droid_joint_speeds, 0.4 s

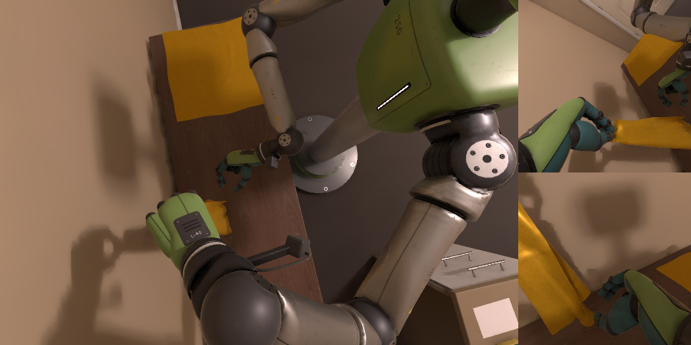R joints 61 5 -92 102 -1 -86 151, 513 174 169, 46 66 -59, 83 -56 2, 27, tips 16 26 124, 24 68 125, 6 68 125, -9 40 66, -21 39 59. L joints 82 51 -41 99 90 -88 -40, 563 245 469, 45 12 -88, -24 97 1, 0, tips 16 -41 125, 25 -49 125, 8 -50 126, -10 -43 56, -22 -42 51. Camera 427 224 885, -1 -10 -100, -99 17 -1

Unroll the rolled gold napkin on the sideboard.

[-0.29, -0.41, 0.17, -0.47, -0.34, -0.36, 0.10, 0.70, 0.000, -0.002, 0.000, 0.000, 0.002, 0.000, 0.000, 0.003, 0.000, 0.000, 0.000, 0.000, 0.000, 0.000, 0.000, 0.00, 0.00, 0.00, 0.00, 0.00, 0.00, 0.00, 1.00, 0.000, 0.000, 0.000, 0.000, 0.000, 0.000, 0.000, 0.000, 0.000, 0.000, 0.000, 0.000, 0.000, 0.000, 0.000]
